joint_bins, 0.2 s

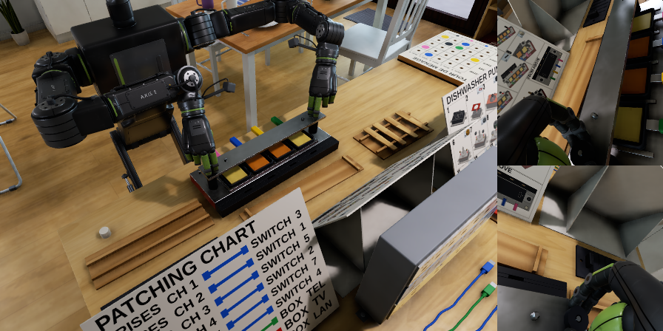R joints 98 10 -92 105 64 -102 111, 451 22 122, 0 1 -100, 95 -32 -1, 21, tips 16 29 124, 24 65 125, 6 66 125, -10 40 57, -21 40 52. L joints 117 87 -112 101 113 -64 -35, 423 401 120, -1 0 -100, -70 71 1, 21, tips 17 -30 123, 23 -65 124, 7 -67 124, -10 -43 56, -22 -42 51. Torso joints 404. Base. Camera 1068 -206 767, -61 34 -71, 53 85 -5

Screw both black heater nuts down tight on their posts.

149 103 104 94 173 116 195 17 128 128 128 128 128 128 128 128 128 128 128 128 128 129 127 134 102 108 91 174 94 35 15 127 128 129 128 128 128 128 128 128 128 128 128 128 128 128 128 128 128 128
